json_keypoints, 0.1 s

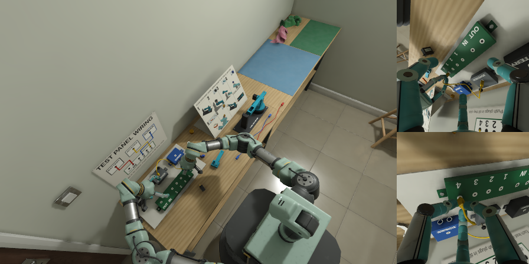R 595 -5 895, 19 29 -94, 49 80 35, 11, tips 0 -21 146, 9 5 147, -8 5 147. L 598 183 974, -12 -39 -92, 28 87 -40, 104, tips 0 60 147, 52 -30 147, -52 -30 146. Base. Camera 142 212 2069, 41 -34 -85, -75 -65 -10
{"right": {"points": [572.7, -40.2, 1007.0, 587.9, -17.5, 889.1, 603.1, 7.4, 900.0], "thumb": [0.0, -21.0, 146.4], "index": [8.7, 5.0, 147.2], "middle": [-8.3, 5.1, 146.9]}, "left": {"points": [611.9, 229.7, 1083.4, 614.9, 237.3, 948.7, 580.5, 129.5, 998.6], "thumb": [0.0, 59.8, 146.7], "index": [51.9, -29.8, 147.0], "middle": [-51.9, -29.5, 146.2]}, "base": [0.0, 0.0, 0.000]}

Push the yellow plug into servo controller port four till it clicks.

{"right": {"points": [572.7, -40.9, 997.6, 589.6, -14.3, 881.4, 599.4, 1.7, 888.2], "index": [3.7, 3.0, 145.2], "middle": [-4.3, 3.1, 145.9]}, "left": {"points": [612.5, 229.7, 1083.1, 615.5, 237.6, 948.2, 581.0, 129.3, 998.3], "thumb": [0.0, 59.9, 146.8], "index": [51.9, -29.9, 146.5], "middle": [-52.2, -29.7, 146.2]}, "base": [0.1, 0.1, 0.000]}
